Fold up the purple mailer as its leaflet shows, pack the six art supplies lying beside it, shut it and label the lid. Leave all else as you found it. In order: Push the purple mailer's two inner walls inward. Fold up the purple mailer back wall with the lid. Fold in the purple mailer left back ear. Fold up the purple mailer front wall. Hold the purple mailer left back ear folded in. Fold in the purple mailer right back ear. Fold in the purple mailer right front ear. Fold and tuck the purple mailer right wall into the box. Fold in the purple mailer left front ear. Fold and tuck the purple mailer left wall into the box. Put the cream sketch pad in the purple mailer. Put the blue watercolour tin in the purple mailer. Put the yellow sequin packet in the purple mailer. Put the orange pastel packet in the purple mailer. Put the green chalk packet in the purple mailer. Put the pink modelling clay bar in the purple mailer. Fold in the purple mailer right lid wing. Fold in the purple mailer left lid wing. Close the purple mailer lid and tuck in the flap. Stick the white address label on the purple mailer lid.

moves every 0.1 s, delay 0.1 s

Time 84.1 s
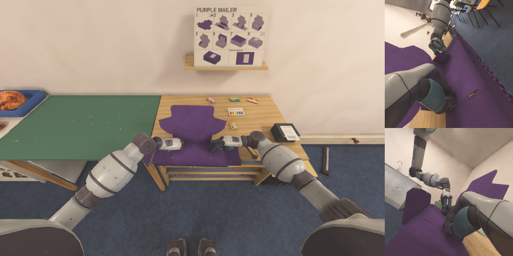C550 R536675358430571502429430502000t521553652i530564654m507560653e628626261 L476676362504589546402512485000t525452652i531434654m507436654e382635247 E500550

hold
hold
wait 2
R500502503
hold
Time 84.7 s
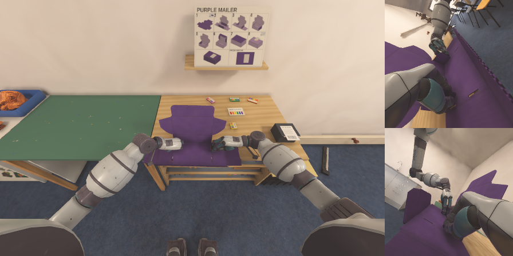C550 R536675358430571501429430502000t521553652i530564654m507560653e628626261 L476676362504589546402512485000t525452652i531434654m507436654e382635247 E500550

R500502503
hold
hold
hold
R518491498500501501500
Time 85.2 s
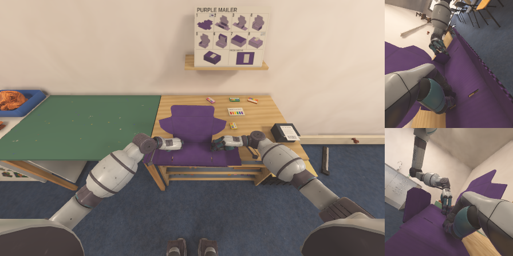C550 R536675358430571501429430502000t521553652i530564654m507560653e627626261 L476676362504589546402512485000t525452652i531434654m507436654e382635247 E500550

R537481492501502501500
R551477485e535478473
R549482477500502500500e535476470
R545492468e532477465
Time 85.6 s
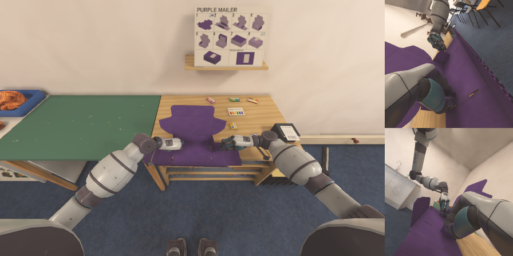C550 R552667352429571504429429503000t521553652i530564654m507560653e639619252 L476676362504589546402512485000t525452652i531434654m507436654e382635247 E500550

R539501458e528479460
R532506451e524481458
R525507448e522480458
R511509447e518481460
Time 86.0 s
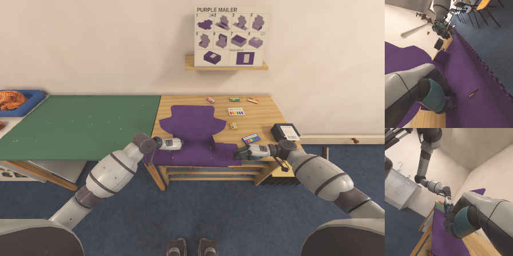C550 R565667336430571505429429504000t521553652i530564654m507560653e647612239 L476676362504589546402512485000t525452652i531434654m507436654e382635247 E500550

R497511447e513484463
R483512451501499501500e507491467
R475511460503499500500
R464511480509498500500
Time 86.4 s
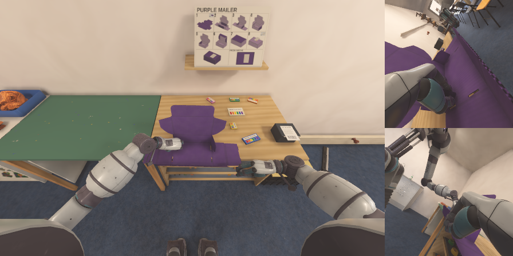C550 R563671316429571506429429503000t521553652i530564654m507560653e653606223 L476676362504589546402512485000t525452652i531434654m507436654e382635247 E500550

R456508501516498500500
R450508514520498500500e476531504
R454507517519498499500
R480503521512498499500
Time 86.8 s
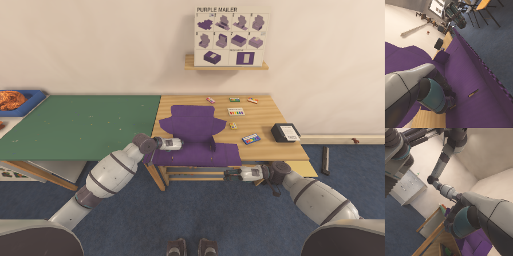C550 R546674315429568519429431485000t521553652i530564654m507560653e647614219 L476676362504589546402512485000t525452652i531434654m507436654e382635247 E500550

R508501524
R521498531
R515497535e497503524
R504492537495500500500e496503530
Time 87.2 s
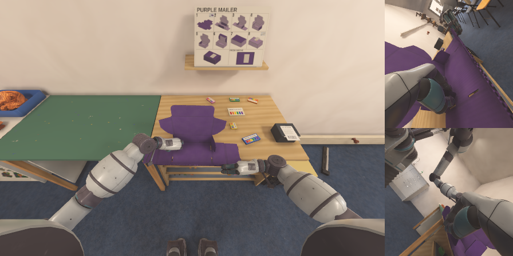C550 R547674327429567523429432479000t521553652i530564654m507560653e642619228 L476676362504589546402512485000t525452652i531434654m507436654e381635247 E500550

R495490537490500500500e495503534
R487489534485501500500e493503536
R480490531483501500500
R474492525483500500500
